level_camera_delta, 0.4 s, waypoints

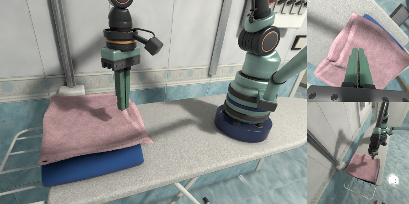R -63 218 389, 0 100 0, -60 0 -80, 2. Camera 1244, 2 47 88, 100 -5 0

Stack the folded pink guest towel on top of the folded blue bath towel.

R499488556500428500524
